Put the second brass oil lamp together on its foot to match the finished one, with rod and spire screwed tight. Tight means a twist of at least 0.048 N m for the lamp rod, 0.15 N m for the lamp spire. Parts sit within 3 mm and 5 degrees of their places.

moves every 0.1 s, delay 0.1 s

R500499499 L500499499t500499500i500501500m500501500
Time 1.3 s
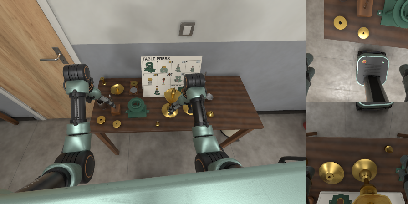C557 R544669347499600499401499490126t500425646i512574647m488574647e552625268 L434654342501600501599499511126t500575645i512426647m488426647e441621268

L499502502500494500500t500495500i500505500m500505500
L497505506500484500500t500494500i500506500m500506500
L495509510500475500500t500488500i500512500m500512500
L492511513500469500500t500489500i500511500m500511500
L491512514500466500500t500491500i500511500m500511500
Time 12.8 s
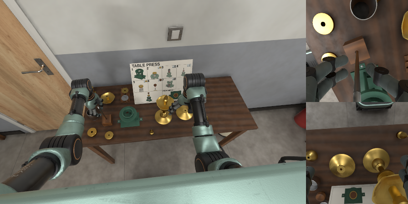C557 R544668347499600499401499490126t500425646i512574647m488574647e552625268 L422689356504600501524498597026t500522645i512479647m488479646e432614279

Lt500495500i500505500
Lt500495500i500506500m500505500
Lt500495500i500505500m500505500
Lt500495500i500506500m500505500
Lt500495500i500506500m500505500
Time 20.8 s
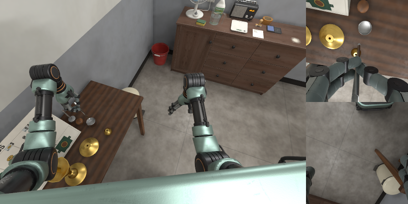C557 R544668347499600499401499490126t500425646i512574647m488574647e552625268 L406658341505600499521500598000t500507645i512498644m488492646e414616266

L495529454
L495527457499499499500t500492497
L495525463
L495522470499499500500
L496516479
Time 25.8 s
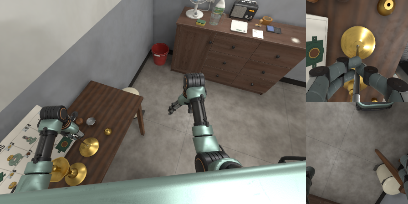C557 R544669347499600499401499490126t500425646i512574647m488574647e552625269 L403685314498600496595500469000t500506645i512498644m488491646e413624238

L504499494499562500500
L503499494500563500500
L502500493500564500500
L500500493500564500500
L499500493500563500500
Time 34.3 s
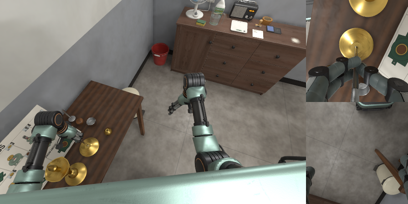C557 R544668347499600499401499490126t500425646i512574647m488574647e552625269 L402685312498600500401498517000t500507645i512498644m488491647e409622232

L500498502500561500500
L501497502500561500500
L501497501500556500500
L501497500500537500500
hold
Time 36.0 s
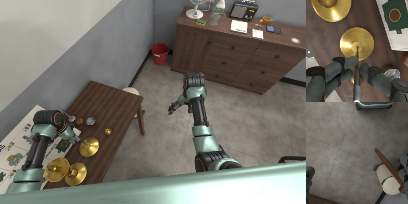C557 R544669347499600499401499490126t500425646i512574647m488574647e552625269 L402684312499600500424499565008t500514646i512492645m488486647e409622233

L503498497500443500500i500495501
L503498498500441501500
L504499499500441501500
L504499499500442500500
L503499499501443500500
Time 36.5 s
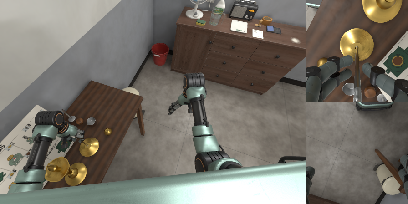C557 R544668347499600499401499490126t500425646i512574647m488574647e552625269 L403684312498600499405498468014t500517645i512486646m488485647e410622232

L502499500501442500500
L502499501500442500500
L501499502500442500500
L501499502500441500500
L502499502501442500500
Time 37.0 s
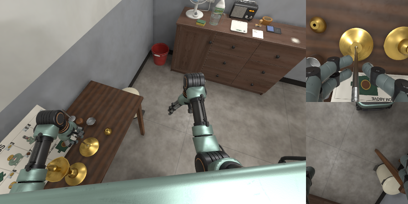C557 R544668347499600499401499490126t500425646i512574647m488574647e552625269 L403684312500600498478498402014t500517645i512485646m488485647e411623233

L502499501501442500500
L501499501500443500500
L500499501500443500500
L499499501500441500500
L499499501500442500500
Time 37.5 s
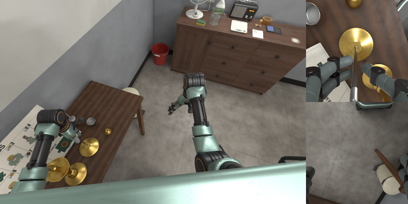C557 R544668347499600499401499490126t500425646i512574647m488574647e552625269 L404684313501600499573499431014t500517645i512485646m488485647e411623234

L498499501500442500500
L498499500501441500500
L498499499501442501500
L498499499500442500500
L498498499500442500500
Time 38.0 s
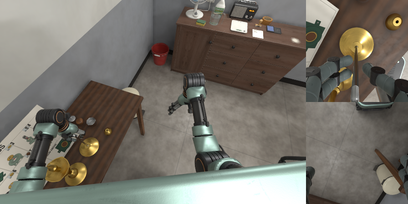C557 R544668347499600499401499490126t500425646i512574647m488574647e552625269 L403684313501600501596499528014t500517645i512485646m488485647e411623234

L498498498500442500500t500495500i500504500m500505500
L499499497500442501500
L499499497500448500500t500495500i500504500m500505500
L500498498500460500500t500495500i500504500m500505500
L500498498500475500500t500495500i500504500m500505500
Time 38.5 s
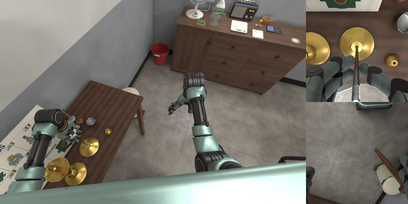C557 R544668347499600499401499490126t500425646i512574647m488574647e552625269 L402684313500600501531499595005t500512645i512489646m488490647e409622234

L501499499t500499500i500504500m500505500
L500499499500505500500t500501499i500505500m500501499
L501500500500518500500t500496499i500501500m500503499
L501500501500533500500t500491497i500502499m500505498
L502500501500547500500i500502498m500505498
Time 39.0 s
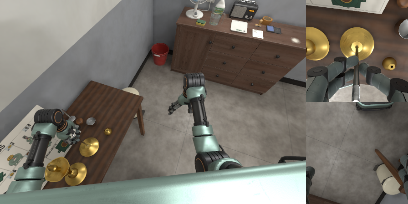C557 R544668347499600499401499490126t500425646i512574647m488574647e552625269 L402684313500600501533499594000t500510646i512494646m488492647e409622234

L502500501500557500500t500494498
L503500501501559500500t500494497m500507497
L503499500501560500500t500493497i500501499m500508497
L504499500500561500500i500502499m500509496
L504499500500560500500t500492496i500503499m500510496
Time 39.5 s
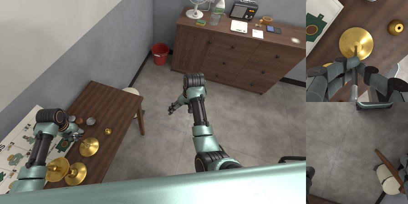C557 R544668348499600499401499490126t500425646i512574647m488574647e552625269 L403684314501600501595499532000t500507645i512496645m488492647e410623235

L504499500500560500500t500491496i500504499
L503499499501559500500i500503499
L503499499501561500500
L503499499500560500500
L503499499500560500500
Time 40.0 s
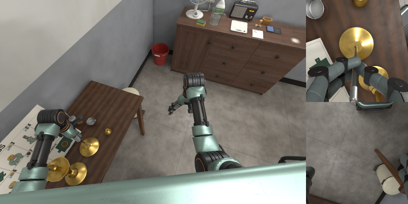C557 R544668348499600499401499490126t500425646i512574647m488574647e552625269 L403685313501600499566499425000t500507645i512497644m488492647e412623234

L503499498500561499500
L503499498500561499500
L503499498500561499500
L503499498500561500500
L503499498500560500500
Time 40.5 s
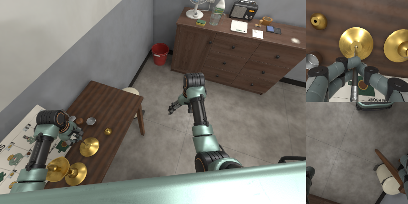C557 R544668348499600499401499490126t500425646i512574647m488574647e552625269 L403684312499600498465498406000t500507645i512497644m488493647e411623233

L503499497500561499500
L502499497499561499500
L501499498499561500500
L500499499500561500500
L500499499500561499500
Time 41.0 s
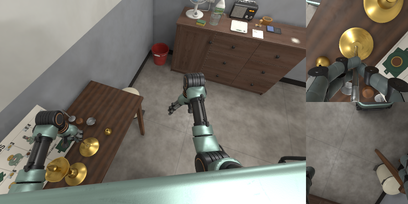C557 R544668347499600499401499490126t500425646i512574647m488574647e552625269 L402684312498600499401498485000t500508645i512498644m488493647e410622232

L500499499500561499500
L501499499499561500500
L501499499500559500500
L501499499500561500500
L501499499500547500500
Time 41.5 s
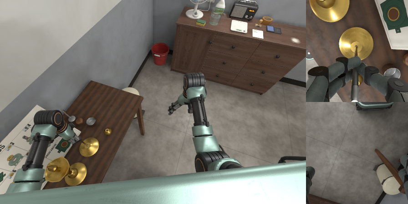C557 R544668347499600499401499490126t500425646i512574647m488574647e552625269 L402684313499600501440498580000t500508645i512498644m488493647e409622233

L501499498499525500500
hold
hold
hold
L501499497500497500500t500495498i500501500m500505498
L501500497500494500500t500501500i500501500m500501500
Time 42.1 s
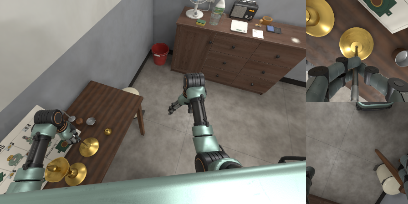C557 R544668347499600499401499490126t500425646i512574647m488574647e552625268 L402685313499600501470499595000t500508645i512498644m488493647e409622233

L501499496500486500500t500502500i500498500m500498500
L501499496500476500500t500502500i500497500m500497500
L501499497500461500500t500503500i500495500m500496500
L502500497500449500500t500505499i500492501m500493500
L503499497500442500500t500506499i500492502
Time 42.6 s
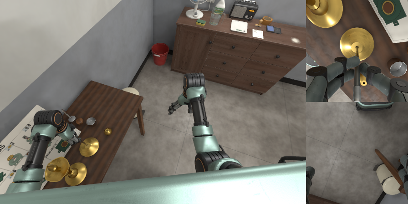C557 R544668347499600499401499490126t500425646i512574647m488574647e552625269 L402684312499600501439498580002t500512646i512495644m488491647e409622233

L503499497500441500500t500503500i500493502
L503499498500442500500t500501500i500495501
L504499499500442500500
L504499499500443500500
L503499500500443501500
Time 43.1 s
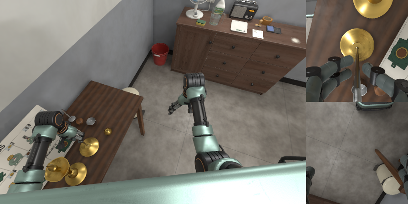C557 R544668347499600499401499490126t500425646i512574647m488574647e552625269 L403685312499600499401499488014t500516645i512486646m488485647e410622232

L502499500500442501500
L503498501501441500500
L503499501501442500500
L502499502500443500500
L502499502500442500500
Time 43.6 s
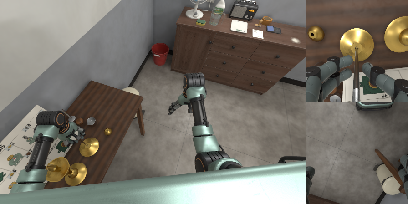C557 R544668347499600499401499490126t500425646i512574647m488574647e552625269 L404685312499600498459498409014t500516645i512486646m488485647e411623232

L501498502501442500500
L501499501501442500500
L500499501500441500500
L499499501500441500500
L498499501500443500500
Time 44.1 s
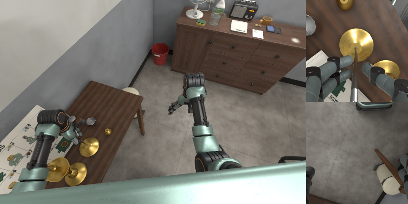C557 R544668347499600499401499490126t500425646i512574647m488574647e552625269 L404685313501600499558499418014t500516645i512486646m488485647e412623234

L498499500500442500500
L498499500500442500500
L498499500501441500500
L498499499501442501500
L498499498500443500500
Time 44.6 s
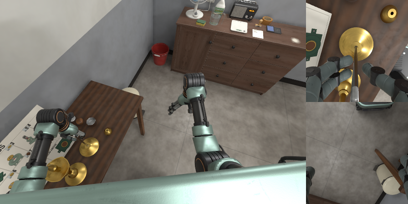C557 R544668347499600499401499490126t500425646i512574647m488574647e552625269 L403685314502600501600498509014t500516645i512486646m488485647e411623235

L498498498500442500500t500496500i500503501m500505500
L499498498500442500500t500495500i500504501m500506500
L499499498500444500500t500495500i500504500
L499499498500455500500t500495500i500506500m500506500
L499499498500467500500t500495500i500506500m500506500
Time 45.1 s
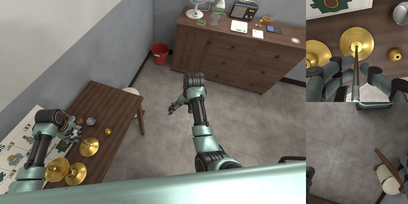C557 R544668347499600499401499490126t500425646i512574647m488574647e552625269 L402685313500600502546498589006t500512645i512489647m488490647e410622234

L500499498500484500500t500495500i500505500
L501499499500497501500t500498499i500502499m500503498
L501500499500512501500t500494497i500503498m500506497
L501500500500524500500t500490494i500506496m500509495
L502500500500540500500t500489495m500509496
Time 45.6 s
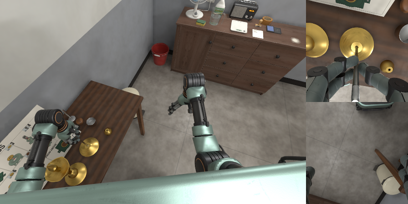C557 R544668347499600499401499490126t500425646i512574647m488574647e552625269 L402685313499600502524499597000t500509646i512495646m488492647e410622234

L503499500500552500500t500489495i500505498m500510496
L503498500500559500500
L503499500500559500500
L503499500500560500500
L503499500500561500500
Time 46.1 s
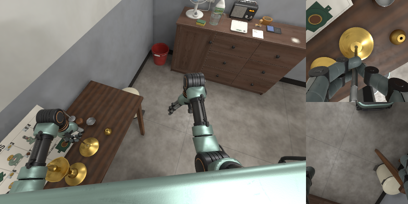C557 R544668347499600499401499490126t500425646i512574647m488574647e552625269 L403685314501600501590499543000t500507645i512498644m488493647e411623234

L503498499500560500500
L503498499500560500500
L503499499500561500500
L502499499500560500500
L502498498500560499500
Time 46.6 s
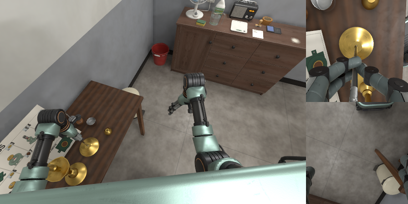C557 R544668348499600499401499490126t500425646i512574647m488574647e552625269 L403685313501600499581499441000t500507645i512498644m488492647e412623234

L503498498500560499500
L503499498500559500500
L503499498500560500500
L502499497500562499500
L502499497500560499500
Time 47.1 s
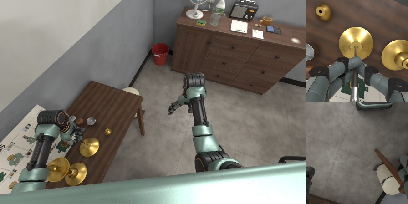C557 R544668348499600499401499490126t500425646i512574647m488574647e552625269 L403685312499600498486498401000t500507645i512498644m488493647e412623233

L502499497500560499500
L502499497500561500500
L501499497500561500500
L501499498499561500500
L501499498499561500500
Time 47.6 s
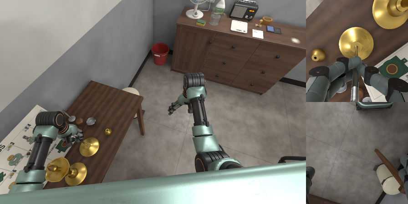C557 R544668347499600499401499490126t500425646i512574647m488574647e552625269 L403685312498600500407498464000t500508645i512499644m488493647e410622232

L500499498499561500500
L500500498500560500500
L501500499499561500500
L501500499499561500500
L502500499499556500500
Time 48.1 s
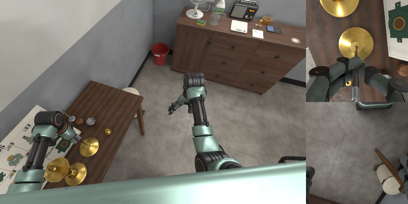C557 R544668347499600499401499490126t500425646i512574647m488574647e552625269 L402685312498600501424498565000t500508645i512499644m488493647e409622232

L502500498500536500500
L502500497500515500500
hold
hold
L500499496499498500500t500490495i500502499
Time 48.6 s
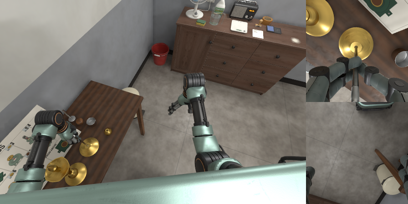C557 R544668347499600499401499490126t500425646i512574647m488574647e552625269 L402685313499600502469498595000t500508645i512499644m488494647e410622233

L500499496499495500500t500494497i500498500m500505497
L500499496499486500500t500502499i500492502m500497499
L500499495500475500500t500507500i500487502m500492499
L501499494500460500500t500508500m500492500
L502499495500448500500t500507501m500493501
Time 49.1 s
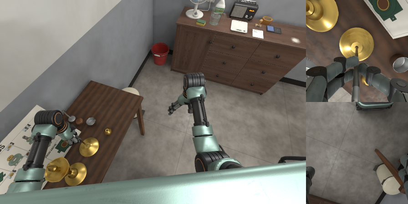C557 R544668347499600499401499490126t500425646i512574647m488574647e552625268 L401685312498600501452498588003t500511645i512492645m488491646e409622233

L503499497500444500500t500503501m500497501
L504499498500441500500
L504499498500442500500t500499500
L504499499500442500500
L504499499500443500500
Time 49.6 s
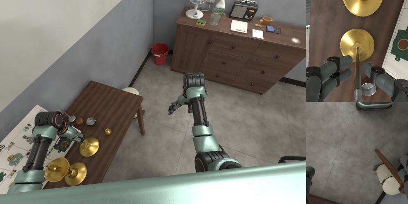C557 R544669347499600499401499490126t500425646i512574647m488574647e552625269 L402685311498600499400498509015t500517646i512486646m488485647e409622232

L503498500500443500500
L503498500500443500500
L503498501500441500500
L502499502500443501500
L501499502500443501500
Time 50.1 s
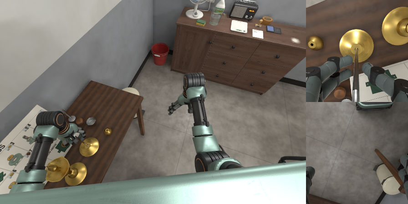C557 R544668347499600499401499490126t500425646i512574647m488574647e552625269 L404685311500600498442498419014t500516646i512485646m488485647e411623232

L502499502500442500500
L501499502501442500500
L500499502500442500500
L499499502500443500500
L499499502500443500500
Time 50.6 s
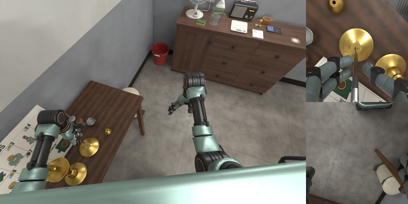C557 R544668347499600499401499490126t500425646i512574647m488574647e552625269 L404685313501600498540498408014t500516646i512485646m488485647e411623234

L499499502500441501500
L499499501500441501500
L498499501501442501500
L497499500501442500500
L497499498500442500500
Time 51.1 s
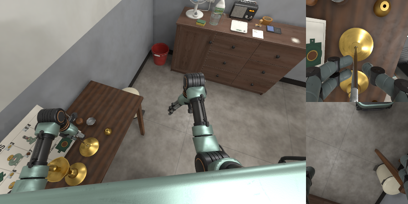C557 R544668347499600499401499490126t500425646i512574647m488574647e552625269 L403685314501600500599499487014t500516646i512485646m488485647e411623235

L497500497500443500500
L497499497500442500500t500495500i500503501m500505500
L498499497500441500500i500504501
L499498497500444501500t500495500i500505500m500506500
L500498497500455501500t500495500i500506500m500506500
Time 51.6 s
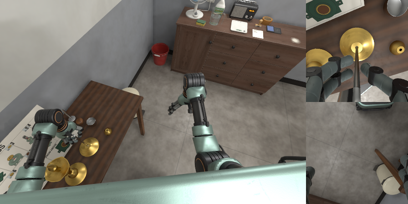C557 R544668347499600499401499490126t500425646i512574647m488574647e552625269 L402685313501600501561498579009t500513646i512487647m488488647e409622234

L500498497500468500500t500495500i500506500m500506500
L500499498500484500500t500499500i500506500m500506500
L501499499500498500500t500490495i500506497m500508496
L501499500500512500500t500481489i500512493m500514492
L501499500500524500500t500479488i500511492m500515491
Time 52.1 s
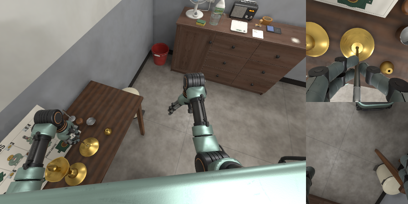C557 R544668347499600499401499490126t500425646i512574647m488574647e552625269 L401685313500600501518499598000t500510646i512495647m488492648e409622234

L502499501500538500500t500485492i500505497m500512494
L503498501500548500500t500483492i500506498m500516493
L503498500500552500500t500485492i500505498m500515493
L503498499500553500500t500484492i500506497m500516492
L503498499500554500500t500482490i500508496m500518491
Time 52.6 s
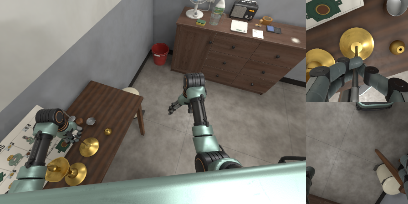C557 R544668347499600499401499490126t500425646i512574647m488574647e552625269 L402685314501600501576499565000t500507645i512500643m488492647e410622235

L503498499500554500500t500479488i500510495m500520490
L503499498500553499500t500477487i500511494m500522489
L503499497501551499500
L502499498501532500500
L501499498500513500500m500523488
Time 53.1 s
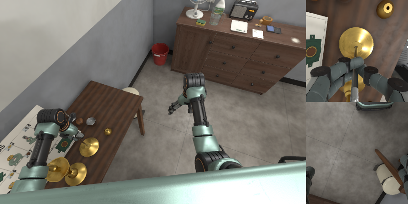C557 R544668347499600499401499490126t500425646i512574647m488574647e552625269 L403685313502600500597498476000t500506644i512501643m488492647e411623234

L501499499t500480489i500509495m500521490
Lt500486493i500504498m500517492
L501499499500501500500t500492496i500501500m500512495
L501499499500506500500
L501499499500514500500t500491496
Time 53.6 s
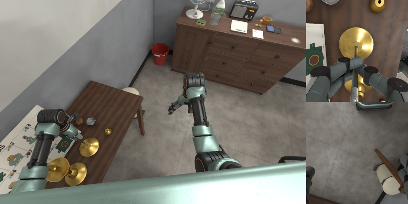C557 R544668347499600499401499490126t500425646i512574647m488574647e552625269 L403685313501600499594498465000t500507645i512500643m488492647e411623235

L502499499500527500500i500502499
L502498498501539500500
L502498498501544499500
L501499498500545499500t500488494i500504498m500514494
L501499498500545500500t500485492i500505497m500516492
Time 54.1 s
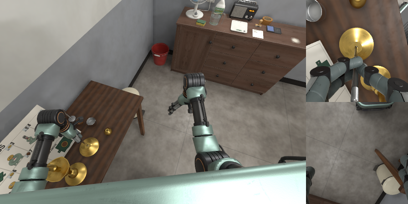C557 R544668347499600499401499490126t500425646i512574647m488574647e552625269 L403685313501600499564499423000t500507645i512500644m488492647e411623234

L501498498500546500500t500486493m500515493
L500498498500547500500t500490495i500501499m500512494
L500499498500545500500t500489495i500502499m500513494
L500498498500546500500t500486493i500504498m500515493
L500498498500545500500t500484492i500506497m500517492
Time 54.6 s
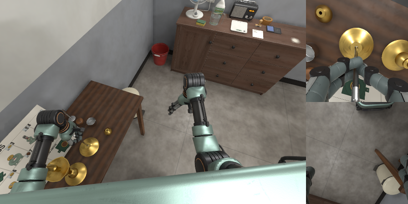C557 R544668347499600499401499490126t500425646i512574647m488574647e552625269 L403685312500600498488498401000t500508645i512500643m488492647e411623233

L500499498500545500500t500481490i500508496m500519491
L500498499500546500500t500484492i500506497m500517492
L500498499500546500500t500482490i500507496m500518491
L499498499500546500500t500479488i500509495m500520490
L501499499500498500500t500477486i500510494m500521488
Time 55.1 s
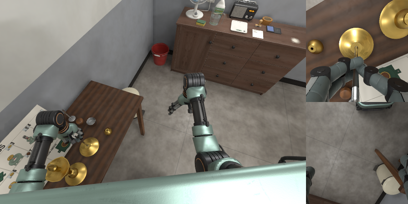C557 R544668348499600499401499490126t500425646i512574647m488574647e552625269 L403685312499600498420498440000t500507645i512501643m488493646e410623233

hold
Lt500477486m500520490
hold
hold
L505499499500498500500t500479488m500518491
L507499498500495500500t500490495i500504498m500508496
